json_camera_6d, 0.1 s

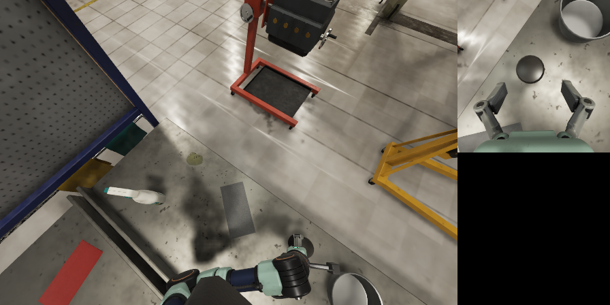R 266 367 567, 50 31 81, 0 93 -36, 96. Base. Head 37 69. Camera 1683, 0 -36 -93
{"arm": {"position": [0.266, 0.367, 0.567], "rotation": [0.866, -0.186, -0.464, 0.005, 0.931, -0.364], "gripper": 0.096}, "base": [0.000, 0.000, 0.000], "head": [0.644, 1.200]}

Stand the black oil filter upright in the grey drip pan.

{"arm": {"position": [0.272, 0.369, 0.588], "rotation": [0.866, -0.186, -0.464, 0.005, 0.931, -0.364], "gripper": 0.096}, "base": [0.000, 0.000, 0.000], "head": [0.644, 1.200]}
